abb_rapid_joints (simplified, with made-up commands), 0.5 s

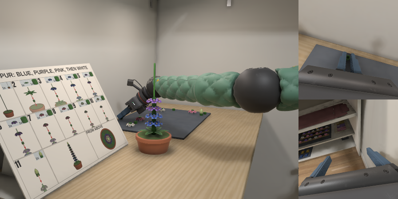R joints -35 -1 0 143 1 -50 -1, 454 -242 565, 84 0 -54, 0 -100 0, 110. L joints 85 23 -92 60 44 -53 -117, 1162 171 790, 76 11 -64, 14 -99 0, 13. Torso joints 481. Base. Camera 492 1173 1082, 46 -87 -18, -88 -47 1
T_ROB_R: MoveAbsJ [-35.4,-1.1,0.4,142.5,0.6,-49.6,-1.5], v10, fine, tool0;
T_ROB_R: g_MoveTo 110.0;
T_ROB_L: MoveAbsJ [84.9,22.9,-92.1,60.1,44.3,-53.0,-117.3], v10, fine, tool0;
T_ROB_L: g_MoveTo 13.4;
Set_torso [480.8];
Set_base [0.0,0.0,0.0];

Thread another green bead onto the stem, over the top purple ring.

T_ROB_R: MoveAbsJ [-35.3,-1.0,0.4,142.8,0.6,-49.9,-1.4], v10, fine, tool0;
T_ROB_L: MoveAbsJ [90.2,28.2,-91.9,69.8,46.2,-60.9,-114.7], v200, fine, tool0;
T_ROB_L: g_MoveTo 9.7;
Set_torso [478.5];
Set_base [0.1,0.0,0.0];
